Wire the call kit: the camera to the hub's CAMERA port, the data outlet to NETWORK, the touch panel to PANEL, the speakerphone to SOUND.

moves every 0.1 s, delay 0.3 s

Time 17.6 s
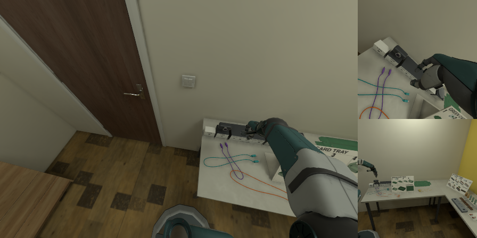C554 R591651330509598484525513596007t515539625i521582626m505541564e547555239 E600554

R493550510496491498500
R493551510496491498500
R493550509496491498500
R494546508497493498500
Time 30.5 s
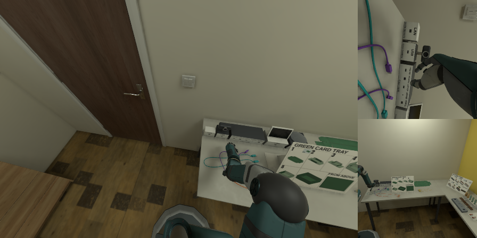C554 R592694331572560535467485593007t515539625i521581625m505541564e553582257 E600554

R495532503
R496530502500499500500
R497524501
R498518500
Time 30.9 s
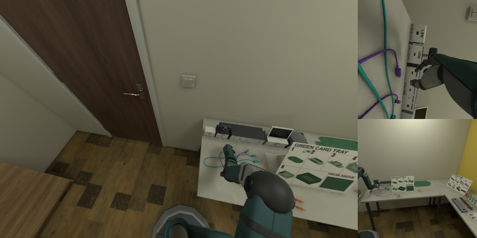C554 R590704332572560535467485593007t515539625i521581625m505541564e553589260 E600554

R499513500
R500509500
R500505500
hold
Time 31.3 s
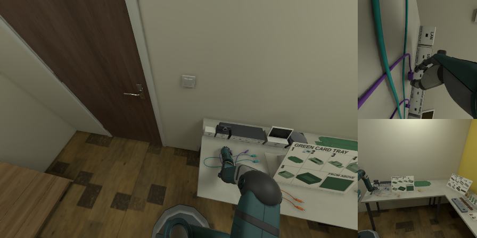C554 R589714332572560536466485593007t515539625i521581625m505541564e553599262 E600554

hold
hold
Rt503515494i501494501
Ri502495501
Rt503513494i502490499
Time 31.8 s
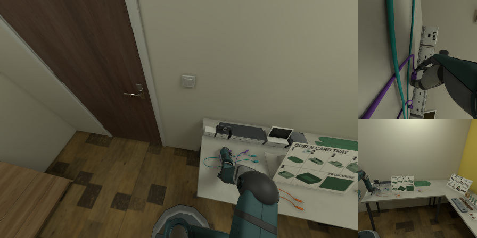C554 R589716333572560536466485593007t515539625i521581625m505541564e554601263 E600554

Rt502508496i501490499
Rt501506496i500490498
Rt502509494i499490498
Rt503512492
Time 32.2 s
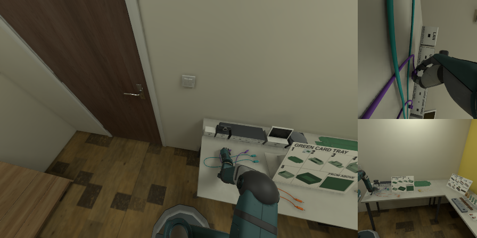C554 R589716332572560536466485593000t518553619i523574626m505541564e554601263 E600554

Rt504514491
Rt504512493
Rt504509496
Rt504506498
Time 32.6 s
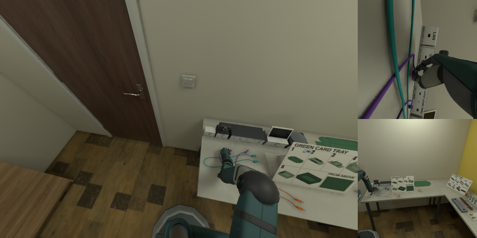C554 R589716332572560536466485593000t518557616i524573626m505541564e554601263 E600554

hold
hold
hold
hold
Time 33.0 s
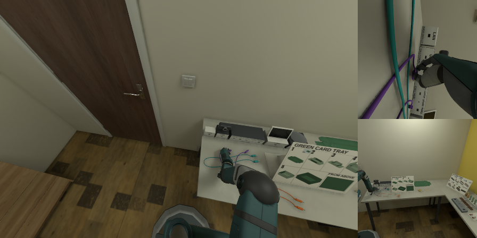C554 R589716333572560536466485593000t519557617i524574626m505541564e554601263 E600554

R500494499
R499488500499499499500
R498485502495496495500
R496487504490493490500
R494491506485488485500
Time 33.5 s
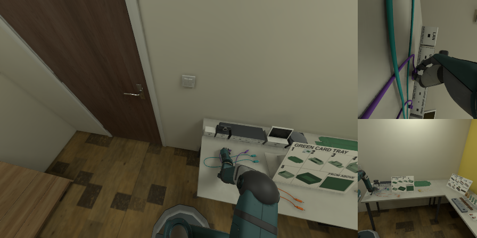C554 R589715332572560536466485593000t519557618i524574626m505541564e553600263 E600554

R492495508481485482500
R492496509480482480500
R492496509480481480500
R492496508480480481500
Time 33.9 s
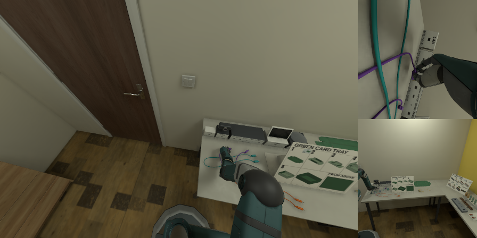C554 R588710334576555536456502590000t519557618i524574626m505541564e551594262 E600554

R492496508481480481500
R493496509481479481500
R493495509482478482500
R494495510482477483500
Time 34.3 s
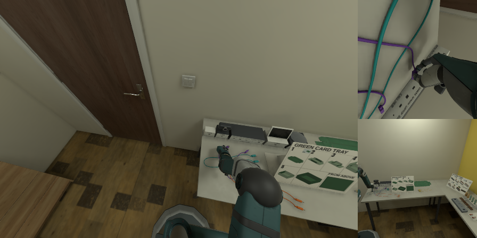C554 R585708338580544542441540570000t519557618i524574626m505541564e548591262 E600554

R494495510482477484500
R495494510483476484500
R495494510483475485500
R495496512484476487500
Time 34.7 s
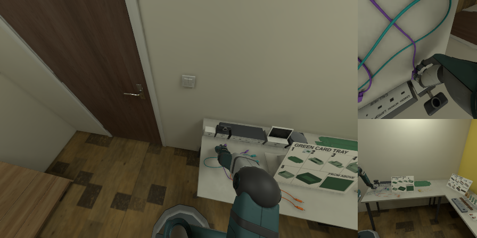C554 R581706343573535559439573531000t520557618i524574626m505541564e545588262 E600554

R497498514487479489500
R499503513492486493500
R501506511496494497500
R501506507
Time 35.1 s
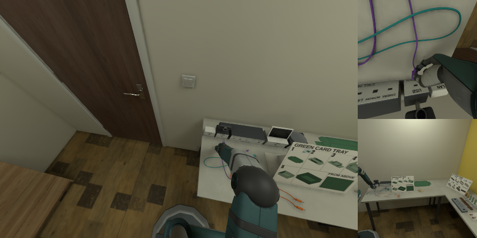C554 R579704347560537571450587497000t520557618i524574626m505541564e544588263 E600554

R500502503500500500500
hold
hold
R500500495
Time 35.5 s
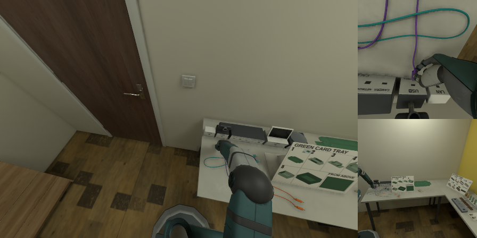C554 R579706352552539576457589484000t520557618i524574626m505541564e544592264 E600554

R499498490
R498489488500498499500
R498479489499497498500
R499475493499496498500
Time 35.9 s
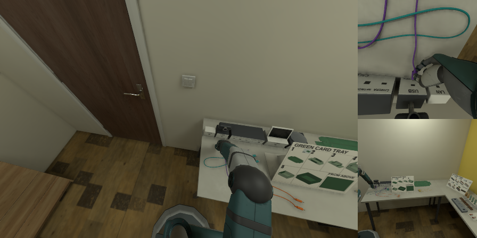C554 R578706351552539576457589484000t520557618i524574626m505541564e544592264 E600554

R500478497499496498500
R501486500
hold
hold
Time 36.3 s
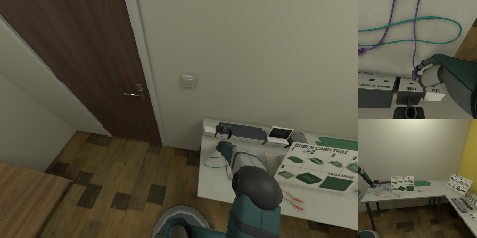C554 R578699347551538577459590482000t520557618i524574626m505541564e544584261 E600554

R500500500500500500500
R500500499 B499500500
B491500500
B477500500
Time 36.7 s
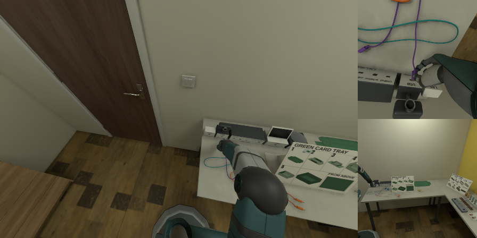C554 R578696347549538578461590481000t520557618i524574626m505541564e543581260 E600554

B462500500
B450500500
B443500499
R501500500 B442500499
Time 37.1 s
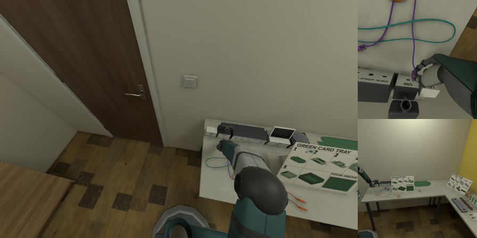C554 R577696347549538578461590481000t520557618i524574626m505541564e544581260 E600554

B448500499
B459500500
B473500500
hold
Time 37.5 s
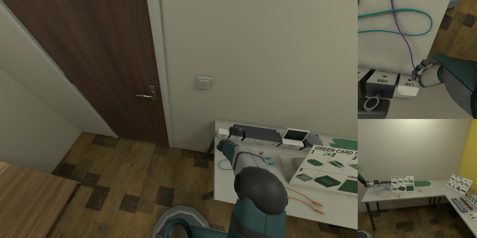C554 R578696347550538578461590481000t520557618i524574626m505541564e547581260 E600554

hold
hold
hold
hold
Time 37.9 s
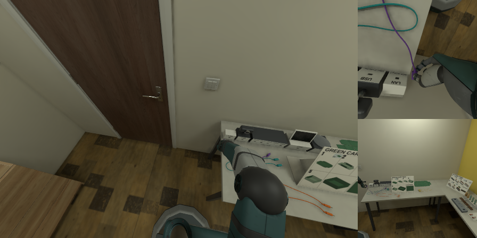C554 R578696347550538578461590481000t520557618i524574626m505541564e544581260 E600554

hold
hold
hold
hold
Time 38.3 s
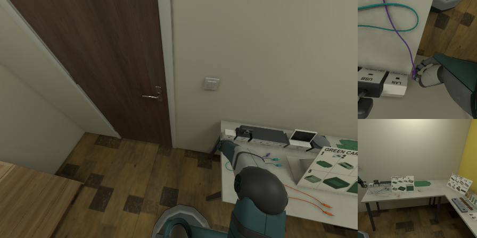C554 R578696347550538578461590481000t520557618i524574626m505541564e544581260 E600554

R510502498500501500500
R522504497500502499500
R536507495500503499500
R545509494500505498500
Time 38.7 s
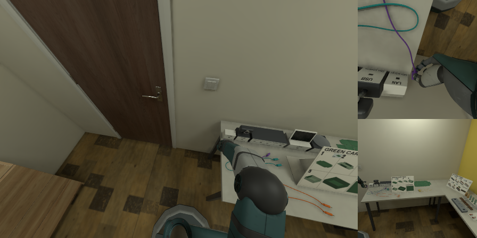C554 R578696347550538578461590481000t520557618i524574626m505541564e544581260 E600554

R551511492499505498500
R552511492499505498500
R548512494499504498500
R541512498500503498500
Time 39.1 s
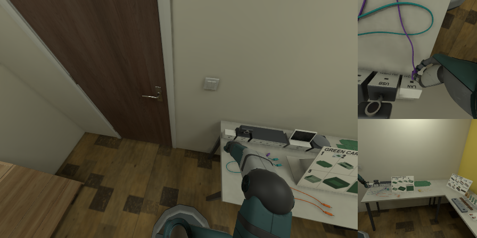C554 R593699346555537575462591483000t520557618i524574626m505541564e550585260 E600554

R527511503500502499500
R514508507
R505505505
hold
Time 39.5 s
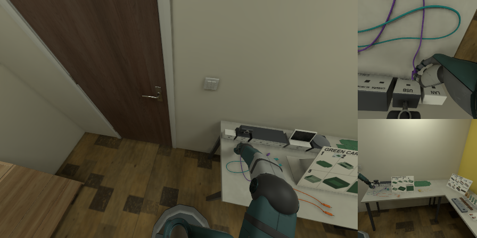C554 R612704344559537572463592483000t520557618i524574626m505541564e558594259 E600554

hold
hold
R501500503
R502500507
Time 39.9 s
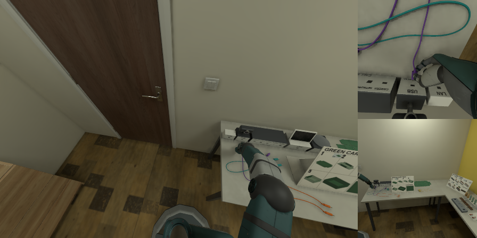C554 R614706346560537571463592484000t520557618i524574626m505541564e560599259 E600554

R503500510
R503499510499500500500
R503498509
R501499507
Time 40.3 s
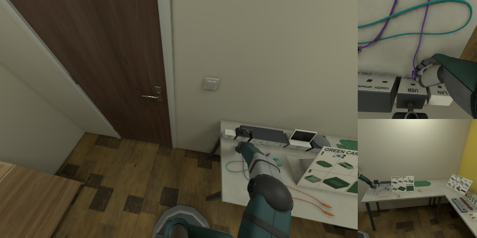C554 R614706348560537571463592484000t520557618i524574626m505541564e560600259 E600554

R500499506500500500500
R500499505
R500499505500499500500
R499500506
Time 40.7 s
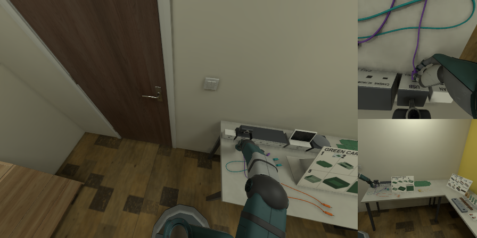C554 R615706351559538571463591483000t520557618i524574626m505541564e560604260 E600554

R499500506
R500499506
hold
hold
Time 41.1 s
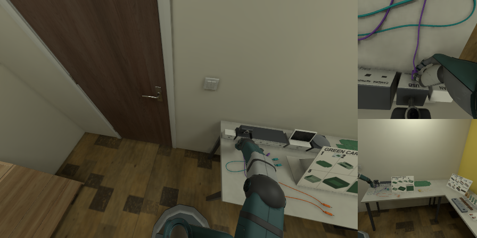C554 R615706353559538571463591482000t521558617i524575626m505541564e560606261 E600554

hold
Rt494482507i501508500
Rt492483507i500508500
Rt491483507i500509500
Rt496487504i499504500
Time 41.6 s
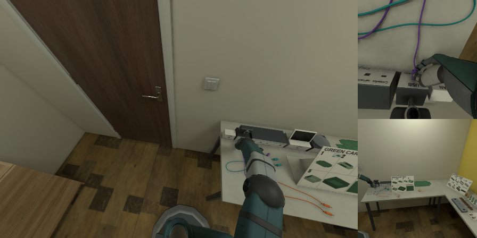C554 R615706353558538571463591482000t521558617i524576626m505541564e560606261 E600554

Rt498488503i499499500
Rt500488503i499497500
Rt501489502
Rt501492501
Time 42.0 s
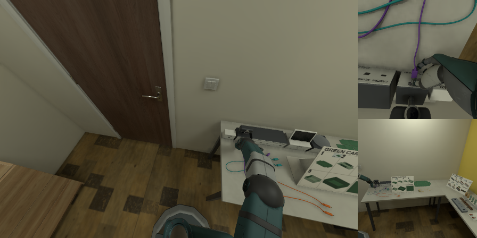C554 R615706354559538572463591482005t515542624i524585626m505541564e560607261 E600554

Rt500496500
Rt499501499
Rt497506498
Rt496510497
R500500500t496513496
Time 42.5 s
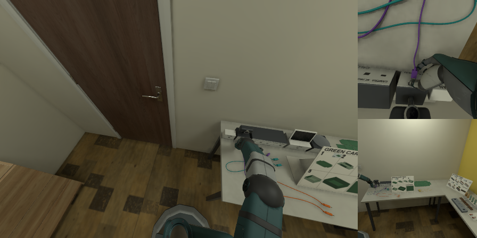C554 R615706354559538572463591482008t518538624i523582626m505541564e560607261 E600554

R500500497501503501500t498511497
R500500494503507503500t500498501i499500500
R501500491504510505500t501491504
R501500490504512506500t501490504i498500500
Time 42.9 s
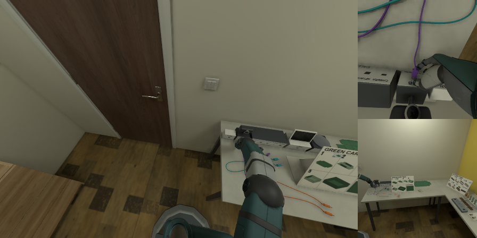C554 R615706354559538572463591482000t514547621i523582626m505541564e560607261 E600554

R501500491504511506500t501493503
R500501493504509504500
R500501496502505502500t500498500
R500500499501502501500
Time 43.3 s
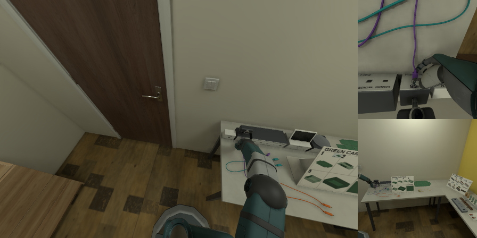C554 R616706351565538566456589492003t515543623i522582626m505541564e560604260 E600554

hold
hold
Rt503512496i500493500
Rt503516494i501496501
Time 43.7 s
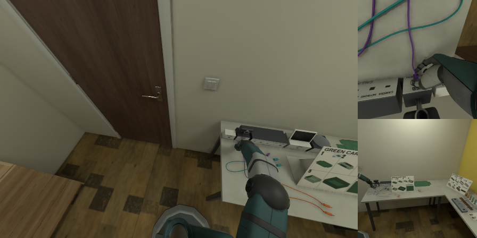C554 R616706349569539561452588499006t515540624i521582626m505541564e560603260 E600554

Rt503514494i502490499
Rt502509495i501490499
Ri500490499
Rt502506495i500490498
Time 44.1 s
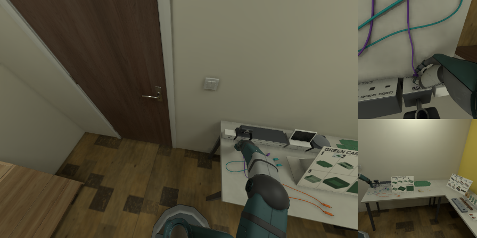C554 R616706349569539561452588499000t517552620i522577626m505541564e560603260 E600554

Rt502508494i500490498
Rt502510493
Rt502510494
Rt502509496
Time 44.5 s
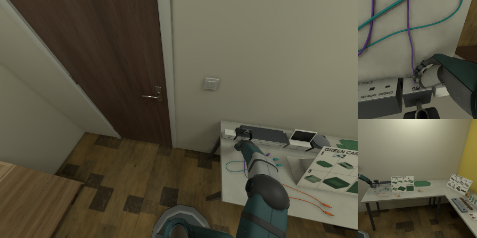C554 R616706349569539561452588499000t519556616i524571626m505541564e560603260 E600554

Rt501507498
hold
hold
R501500502
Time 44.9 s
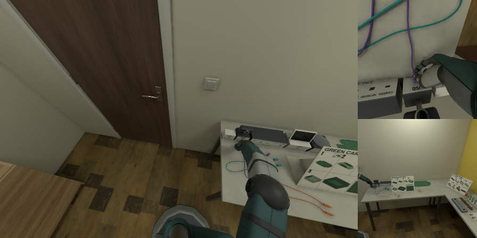C554 R616706349569539561452588499000t519558616i524571626m505541564e560603260 E600554

R501500504
R501499506t500499500
R501499508t499497500
R502499509t497495501
R502498510t496496501
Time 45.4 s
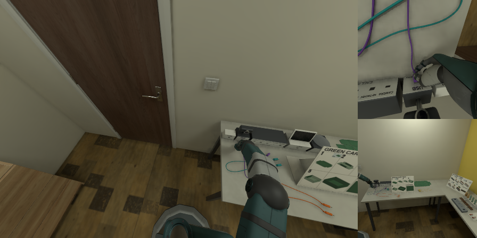C554 R616706349569539561452588499000t520559617i524572626m505541564e560603260 E600554

R502498511t495498501
R502498511t495501500
hold
Rt506509497
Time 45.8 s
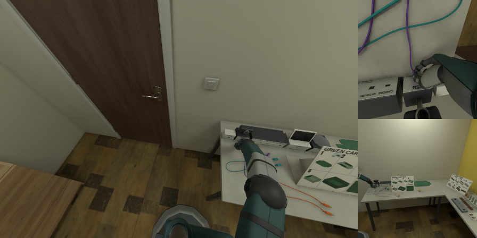C554 R616707351569540561451587498000t520555617i525571626m505541564e560605261 E600554

Rt508508497
Rt509507497
Ri498490498
hold
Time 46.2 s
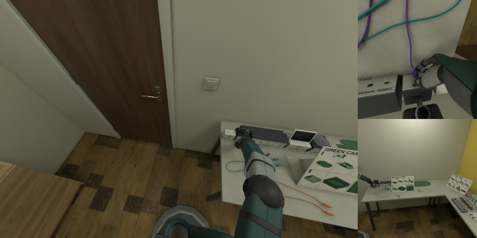C554 R617706353569539561451587499000t515553618i524570625m505541564e560607261 E600554

Rt504492504i501507500
Rt501481507i500507500
Rt499481507i500508500
Rt494484504i499508500
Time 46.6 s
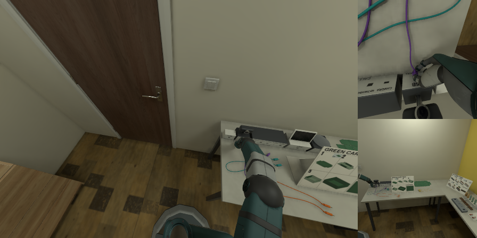C554 R617706353569539561452587499000t519554619i525572626m505541564e560607261 E600554

Rt495497501i498504500
Rt496503499i497501500
Rt498506499
Rt499505498
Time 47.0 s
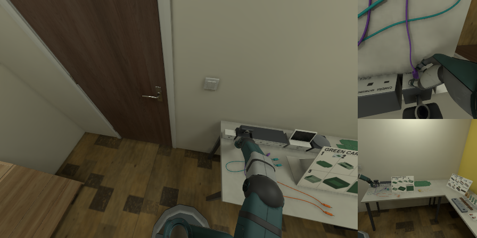C554 R617706353569539562452588499011t519535626i525581626m505541564e560607261 E600554

Rt500502499
hold
hold
R495500495500499500500
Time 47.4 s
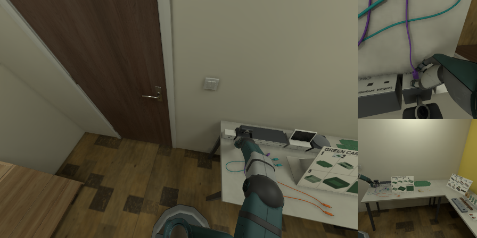C554 R617706353569539562452588499006t515540624i522582626m505541564e560607261 E600554

R490500490i499500499
R485498486500499500500
R483494484500499500500
R486480486
R491467489
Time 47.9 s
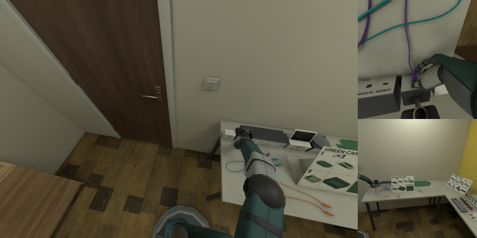C554 R615706351568539562452588499007t515539624i522582626m505541564e559604260 E600554

R495463493
R498469495
R499482497
hold
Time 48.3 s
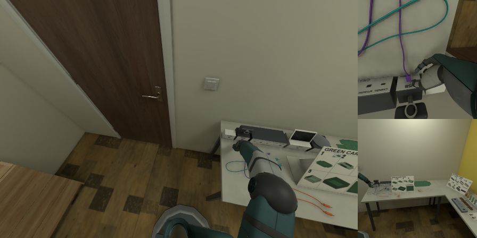C554 R609699346568538563452588498007t515539624i521582625m505541564e557592259 E600554

hold
R501500500
hold
B506500500
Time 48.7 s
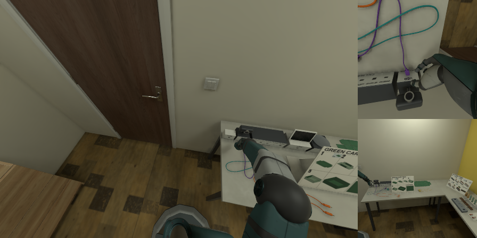C554 R608691344568539563452588498007t515539624i521582625m505541564e556584256 E600554

B517500500
B531500500
B542500499
B552500499
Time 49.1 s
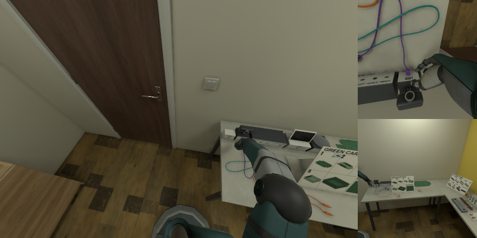C554 R609690344568538563452588498007t515539624i521582625m505541564e556584256 E600554

B560500499
B566500500
B569500500
B568500499
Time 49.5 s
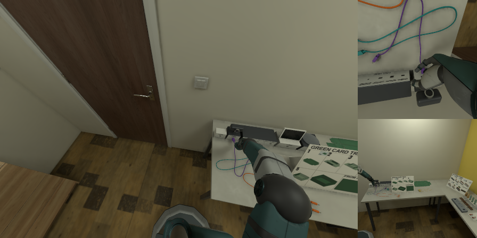C554 R609690344568539563452588498007t515539624i521582625m505541564e554584257 E600554

B566500499
B561500499
B554500500
B544500499
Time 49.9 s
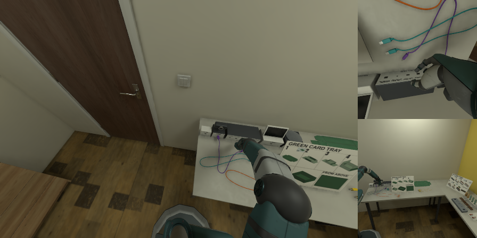C554 R609691344568539563452588498007t515539624i521582625m505541564e553584257 E600554

B533500500
B520500500
hold
hold
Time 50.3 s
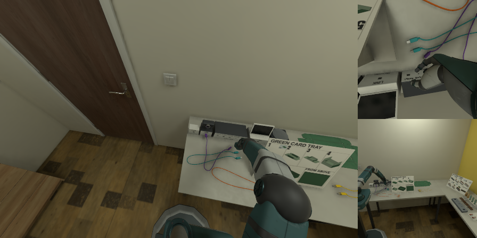C554 R608691344568539563452587498007t515539624i521582625m505541564e554584257 E600554

hold
hold
hold
hold
